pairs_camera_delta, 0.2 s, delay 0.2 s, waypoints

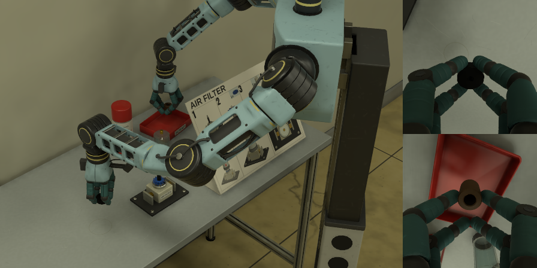R -118 -85 2260, -1 81 58, 96 17 -22, 22, tips 19 -19 131, 19 19 131, -19 8 127, -19 -7 127. L -266 170 1799, -1 81 58, -13 58 -81, 5, tips 19 11 131, 19 -10 131, -19 -10 130, -19 11 131. Base. Camera 2161, 1 -81 -59

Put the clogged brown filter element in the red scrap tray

R: position x=+1 y=+2 z=+2 rotation rx=+0.4 ry=-0.5 rz=+0.0 grip=-15 thumb thumb_x=+0 thumb_y=+7 thumb_z=-2 index index_x=+0 index_y=-12 index_z=-4 middle middle_x=+0 middle_y=+0 middle_z=+0 ring ring_x=+0 ring_y=+1 ring_z=+0 | L: position x=+0 y=+0 z=-1 rotation rx=+0.4 ry=+0.0 rz=+0.0 grip=-5 thumb thumb_x=-1 thumb_y=-4 thumb_z=-1 index index_x=+2 index_y=+9 index_z=-4 middle middle_x=+2 middle_y=+7 middle_z=-3 ring ring_x=+2 ring_y=-9 ring_z=-4 | base forward=+0 left=+0 turn_left=+0.0
